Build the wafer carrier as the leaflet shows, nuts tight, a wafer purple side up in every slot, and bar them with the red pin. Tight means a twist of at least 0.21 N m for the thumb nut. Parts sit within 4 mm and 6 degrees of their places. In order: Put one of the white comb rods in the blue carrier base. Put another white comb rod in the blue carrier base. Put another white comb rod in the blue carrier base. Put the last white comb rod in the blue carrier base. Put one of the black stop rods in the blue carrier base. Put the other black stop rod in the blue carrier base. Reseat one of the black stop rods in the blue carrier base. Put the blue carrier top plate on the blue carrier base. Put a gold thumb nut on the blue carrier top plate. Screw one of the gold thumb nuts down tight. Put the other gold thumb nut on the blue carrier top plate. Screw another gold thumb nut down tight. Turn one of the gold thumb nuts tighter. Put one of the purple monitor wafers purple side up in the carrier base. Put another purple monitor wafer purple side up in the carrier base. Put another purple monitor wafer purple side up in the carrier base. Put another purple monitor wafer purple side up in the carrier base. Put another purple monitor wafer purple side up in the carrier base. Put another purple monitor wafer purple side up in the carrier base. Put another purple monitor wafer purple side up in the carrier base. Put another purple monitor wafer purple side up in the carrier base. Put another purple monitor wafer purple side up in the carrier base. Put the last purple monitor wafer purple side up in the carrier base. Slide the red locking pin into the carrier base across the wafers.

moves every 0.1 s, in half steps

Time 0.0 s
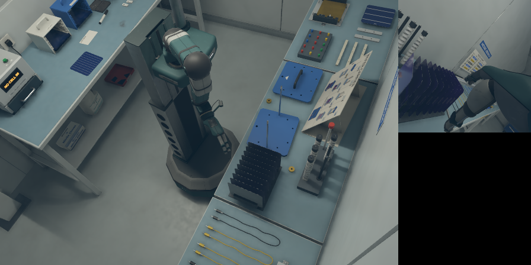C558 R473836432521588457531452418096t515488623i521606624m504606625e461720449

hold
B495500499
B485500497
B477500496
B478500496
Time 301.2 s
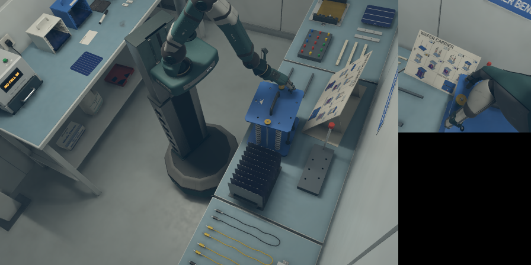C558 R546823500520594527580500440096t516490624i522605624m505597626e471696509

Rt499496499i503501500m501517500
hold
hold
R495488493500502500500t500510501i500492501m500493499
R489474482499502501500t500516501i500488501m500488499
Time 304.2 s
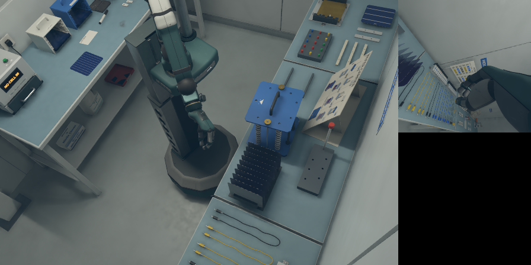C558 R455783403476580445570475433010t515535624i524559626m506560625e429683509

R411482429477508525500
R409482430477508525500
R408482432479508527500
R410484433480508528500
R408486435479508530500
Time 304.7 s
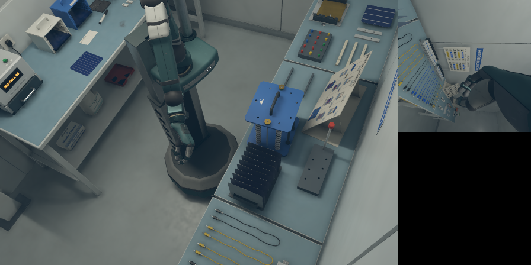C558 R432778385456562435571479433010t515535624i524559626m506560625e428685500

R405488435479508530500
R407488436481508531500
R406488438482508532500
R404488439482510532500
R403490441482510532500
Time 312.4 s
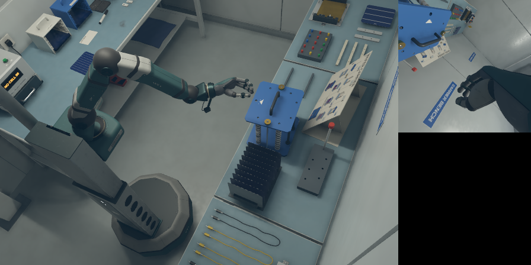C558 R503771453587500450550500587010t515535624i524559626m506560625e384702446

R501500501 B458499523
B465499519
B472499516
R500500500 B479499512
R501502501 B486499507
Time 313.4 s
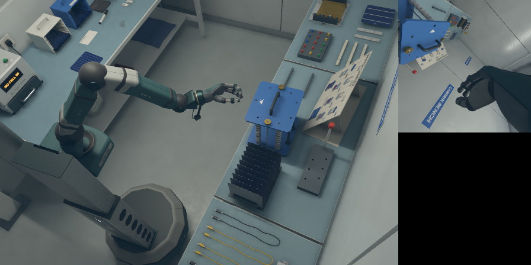C558 R494771448590500456544500590010t515535624i524559626m506560625e375702433

hold
B500500500
R500504500
R500512500e500512500
R500520500e500520500
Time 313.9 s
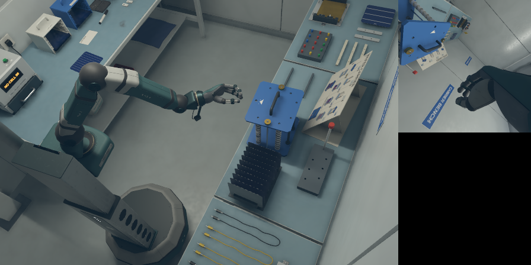C558 R494773448590500457543500590010t515535624i524559626m506560625e375703433

R500526500e497528500
R500528500e499532499
R500536500e499538499
R500544500e500542500
R500552500e504548501
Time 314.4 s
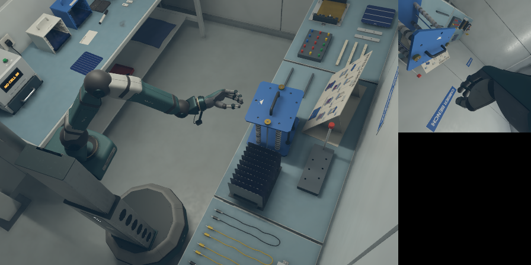C558 R494782448590500457543500590010t515535624i524559626m506560625e375712433

R500556500e507550501
R500550500e504548501
R500542500e500544500
R500542500e500544500
R500544500e500544500
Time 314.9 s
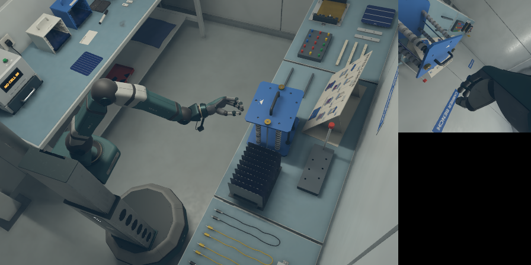C558 R494795448590500457543500590010t515535624i524559626m506560625e376724433

R500544500e500544500
R500540500e497542500
R500542500e499542499
R500544500e500544500
R500544500e500544500
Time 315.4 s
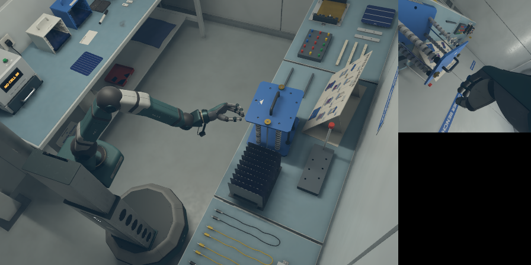C558 R494806448590500457543500590010t515535624i524559626m506560625e376736433

R500544500e500544500
R499544499e500544500
R500542500e500542500
R500540500e500542500
R500540500e500540500
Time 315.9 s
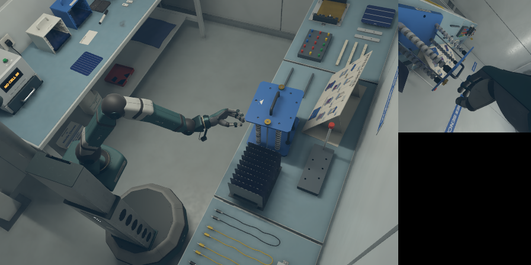C558 R494817448590500457543500590010t515535624i524559626m506560625e376747433

R500542500e500542500
R500542500e500542500
R500540500e499542499
R499544501e500544500
R500544500e500544500
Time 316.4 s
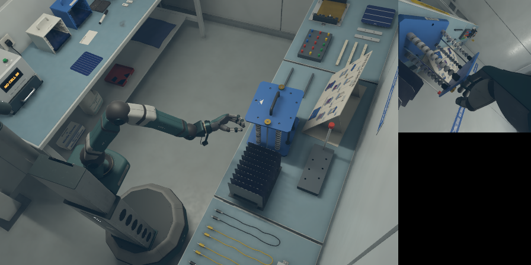C558 R494829448590500457543500590010t515535624i524559626m506560625e376758433

R500546500e500544500
R500542500e500544500
R500544500e500544500
R500542500e500542500
R500540500e499540499
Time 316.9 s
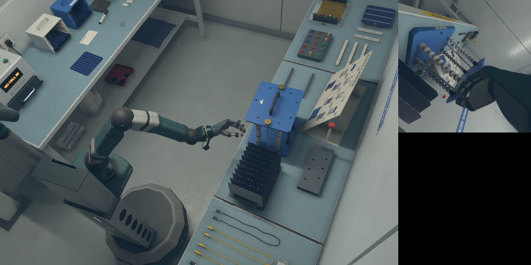C558 R494840448590500457543500590010t515535624i524559626m506560625e376769433

R500540500e500542500
R500542500e500542500
R500544500e500542500
R500542500e500542500
R500542500e500542500
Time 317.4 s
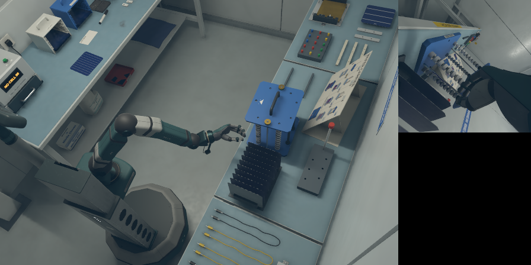C558 R494851448590500457543500590010t515535624i524559626m506560625e376780433

R500540500e499542499
R500544500e500544500
R499544499e500544500
R500544500e500544500
R500542500e500544500
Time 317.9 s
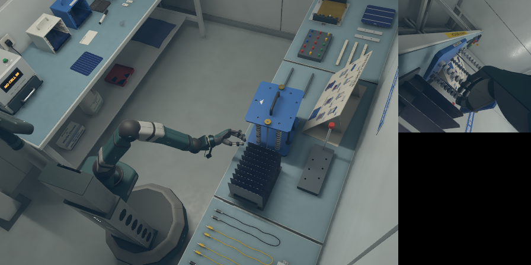C558 R494862448590500457543500590010t515535624i524559626m506560625e376791433

R500540500e499542499
R500536500e496540499
R500530500e493536499
R500522500e496526499
R500514500e499516499
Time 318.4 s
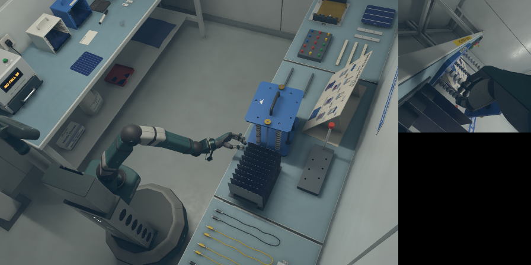C558 R494870448590500457543500590010t515535624i524559626m506560625e375801433

R500508500
hold
hold
hold
R504502493500502500500
R510502482
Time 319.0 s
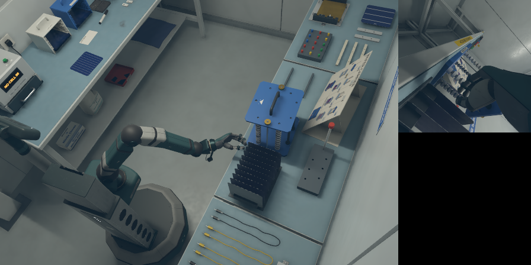C558 R494870447590500456544500590010t515535624i524559626m506560625e375802433

R523502475500504500500
R531502474500506500500
R530500478
R523500486
R512500492500502500500
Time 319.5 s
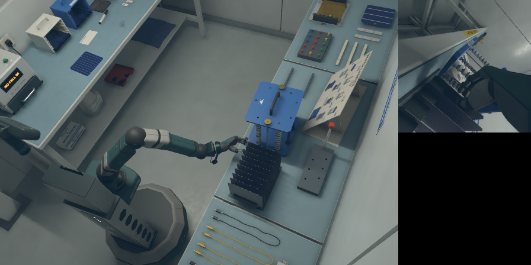C558 R501871442588500453547500588010t515535624i524559626m506560625e378804432

hold
R500500500
Rt500505500i500494499m500496500
hold
Rt500505500i499494500m500495500
Rt500505500i499496500m500495500
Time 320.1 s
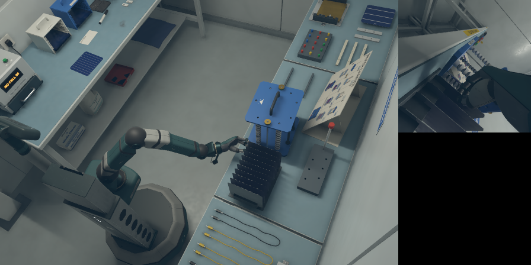C558 R501871442588500453547500588001t515539624i524554625m506556625e379805431

Rm500495500
Rt500504498m500499499
Rt501513495i499494497m500497497
Rt502521491i498490496m499493495
Rt502521490i497489495m499492495
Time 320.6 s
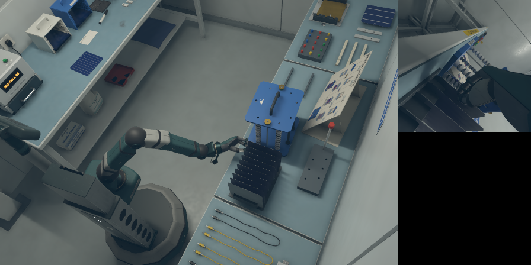C558 R501871442588500453547500588000t515542624i524552625m506553624e379805431

R500492500t502520491m499492496
R500480500
R500464500
R500450500
R488448505500498500500
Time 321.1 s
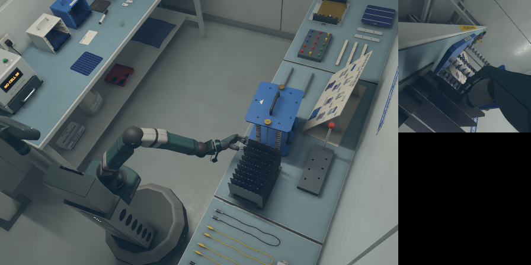C558 R501866442588500453547500588000t515542624i523552625m505553624e375802431

R467458513
R440472522500494500500
R418484532500492500500
R403490537501490499500
R399496539500490500500
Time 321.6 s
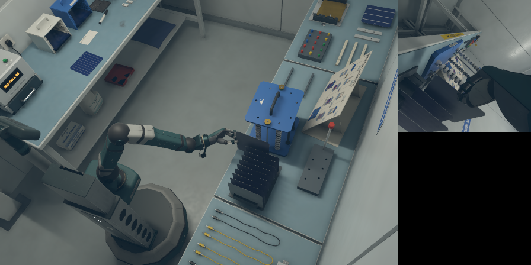C558 R485857449591500458542500591000t515542624i523552625m505553624e362793431

R399496539500488500500
R399494539500488500500
R411494534500490500500
R432492525501492499500
R453476514510494498500
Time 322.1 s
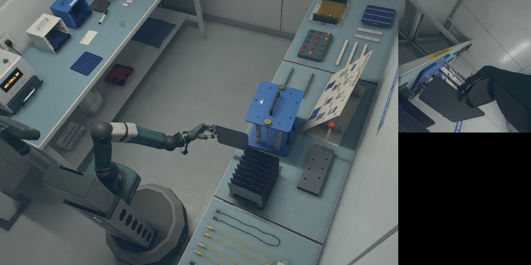C558 R463856457594500466534500594000t515542624i523552625m505553624e346786430

R466450502522498496500
R474424487534500492500
R480406477541502490500
R486400464543502490500
R492402455542504489500
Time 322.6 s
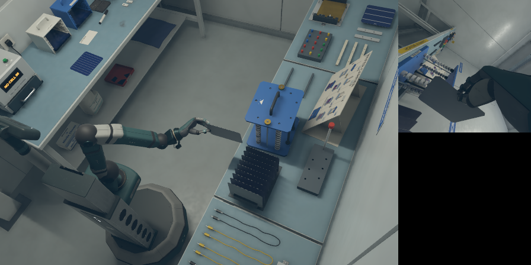C558 R455836454594503467532470590000t515542624i523552625m505553624e331783425

R497410452539504489500
R501418450535504491500
R502422446532506491500
R505418437535506491500
R507414432538506491500
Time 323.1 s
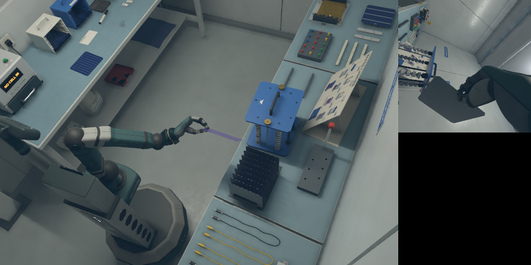C558 R455814441594507465531440574000t515542624i523552625m505553624e320782422

R507412429538504491500
R507418429536504492500
R507422432535502491500
R507438444528502493500
R506456460520502496500
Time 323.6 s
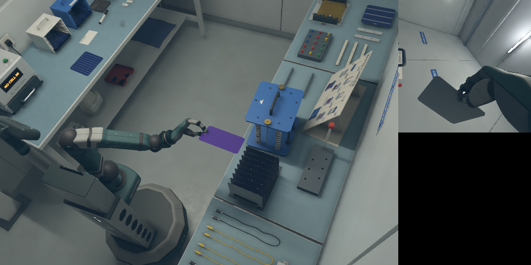C558 R456794425593511466528418551000t515542624i523552625m505553624e314782422

R503474476
hold
hold
hold
R500500500501500499500
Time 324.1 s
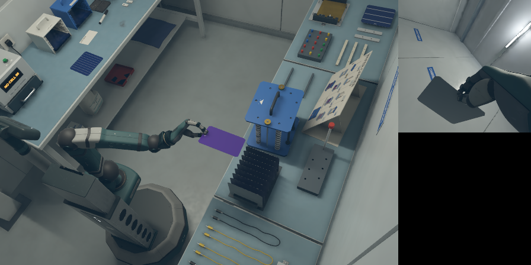C558 R457791422593511466528416547000t515542624i523552625m505553624e314782423

hold
R500500500500500500500 B502500500
B507500500
B515500500
B524500500
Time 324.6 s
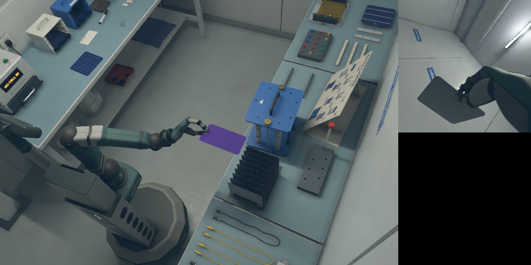C558 R458791425593511466527416547000t515542624i523552625m505553624e315782425

B532500501
B540500501
Ri497488495 B547500501
B553500501
B558500501
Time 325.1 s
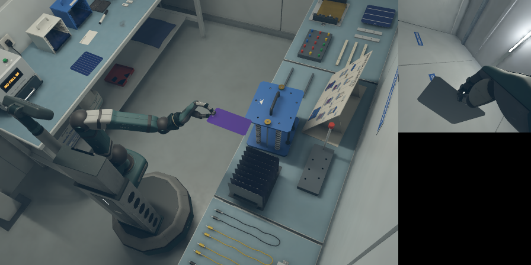C558 R466791447593511466527416547000t515542624i523552625m505553624e323782445

B563500501
B568500501
B571500502
B573500502
B574500501
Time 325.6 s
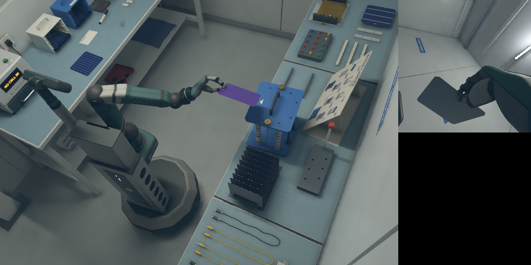C558 R479791482593511466527416547000t515542624i523552625m505553624e335782478

B575500501
B575500501
B573500501
B570500501
B566500501
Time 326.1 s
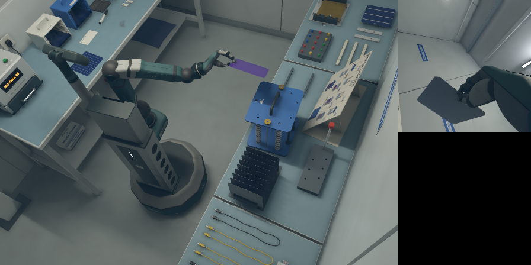C558 R492791518594511467527416547000t515542624i523552625m505553624e348782514

R500500500 B561500501
B556500501
B551500501
B544500501
B537500501
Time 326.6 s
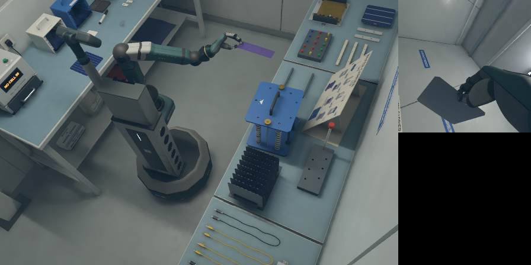C558 R501791543594511467527416547000t515542624i523552625m505553624e358782540

B529500500
B521500500
B512500500
hold
hold
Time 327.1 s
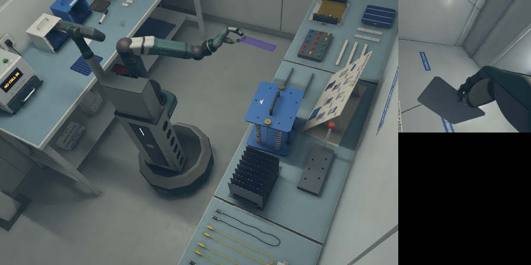C558 R504791551594511467527416547000t515542624i523552625m505553624e361782549

hold
hold
hold
hold
R500502500
R500510500e500510500
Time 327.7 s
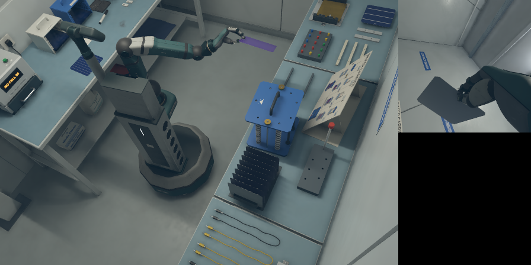C558 R504791550594511467527416547000t515542624i523552625m505553624e361782549

R500518500e500520500
R500526500e500528500
R500532500e500534500
R500542500e500540500
R500550500e503544500
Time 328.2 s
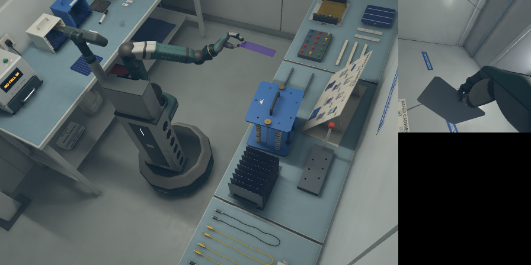C558 R504800550594511467527416547000t515542624i523552625m505553624e361790549

R500552500e503544500
R500550500e503544500
R500544500e500544500
R500544500e500544500
R500546500e500544500
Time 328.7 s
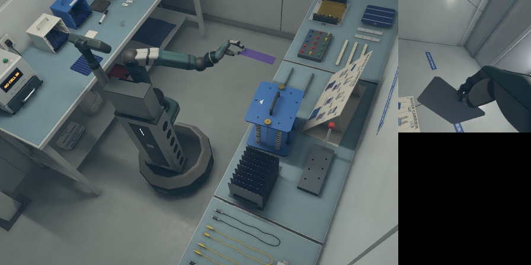C558 R504813550594511467527416547000t515542624i523552625m505553624e362801549

R500542500e500544500
R500542500e500544500
R500544500e500544500
R500544500e500544500
R500542500e500544500
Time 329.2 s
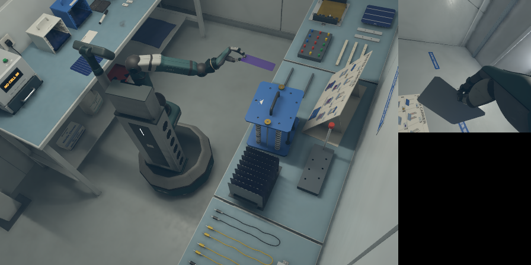C558 R504824550594511467527416547000t515542624i523552625m505553624e362813549

R500542500e500544500
R500542500e500544500
R500544500e500544500
R500542500e500544500
R500544500e500544500
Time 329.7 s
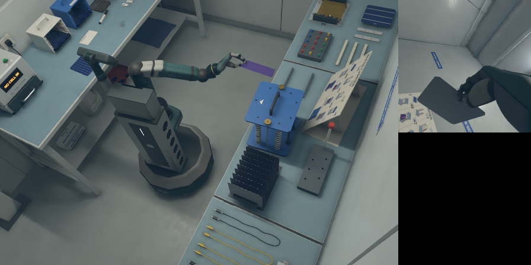C558 R504835550594511467527416547000t515542624i523552625m505553624e362824549

R500542500e500544500
R500544500e500544500
R500544500e500544500
R500544500e500544500
R500542500t502519492i497487494m501493497e500544500
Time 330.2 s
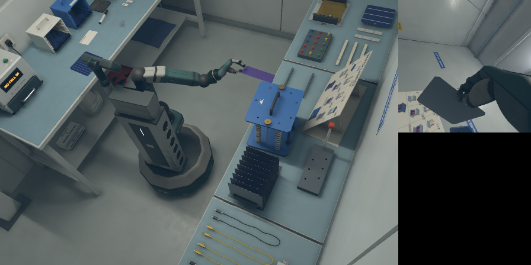C558 R504847550594511467527416547000t515542624i523552625m505553624e362835549

R500544500e500544500
R500544500e500544500
R500542500e500544500
R500544500e500544500
R500544500e500544500
